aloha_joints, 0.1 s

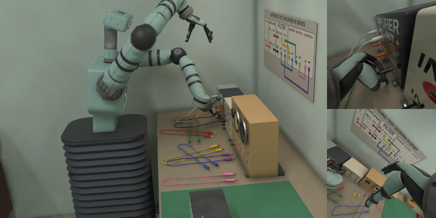R joints 141 69 -84 96 -109 110 -151, 456 -141 1305, -5 10 -99, 100 -7 -6, 81, tips 13 -10 103, 18 89 104, 3 90 105. L joints 104 20 -119 82 -138 102 -17, 562 115 842, 54 5 -84, 9 -100 0, 2, tips 14 -28 90, 17 -48 91, 5 -38 53. Torso joints 228. Base. Camera 293 -1737 1562, -1 94 -33, 100 -2 -9
[1.819, 0.357, -2.070, 1.429, -2.407, 1.782, -0.295, 0.02, 0.014, -0.028, 0.090, 0.017, -0.048, 0.091, 0.005, -0.038, 0.053, 2.460, 1.206, -1.467, 1.678, -1.905, 1.914, -2.633, 1.00, 0.013, -0.010, 0.103, 0.018, 0.089, 0.104, 0.003, 0.090, 0.105, 0.228, 0.000, 0.000, 0.000]

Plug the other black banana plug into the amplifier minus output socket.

[1.816, 0.354, -2.070, 1.406, -2.405, 1.775, -0.308, 0.00, 0.017, -0.039, 0.085, 0.018, -0.038, 0.086, 0.005, -0.038, 0.053, 2.460, 1.206, -1.467, 1.677, -1.905, 1.913, -2.634, 1.00, 0.013, -0.010, 0.103, 0.018, 0.089, 0.104, 0.003, 0.090, 0.105, 0.228, 0.000, 0.000, 0.000]
